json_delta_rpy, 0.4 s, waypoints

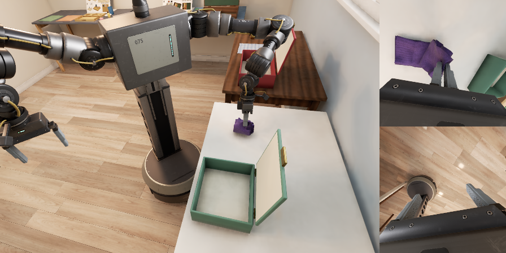R 383 -505 1128, 0 0 -100, 0 -100 0, 110. L 457 278 885, 25 -18 -95, 73 -61 31, 7. Base. Camera 970 -265 1581, -65 30 -70, 49 87 -8

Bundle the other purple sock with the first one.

{"right": {"position": {"x": -0.9, "y": 0.0, "z": 0.3}, "rotation": {"roll": -0.1, "pitch": 0.0, "yaw": 0.0}}, "left": {"position": {"x": -45.9, "y": 33.5, "z": 8.8}, "rotation": {"roll": -6.6, "pitch": -8.3, "yaw": 0.5}, "grip": 0.05}, "base": {"forward": 0.1, "left": 0.0, "turn_left": 0.0}}
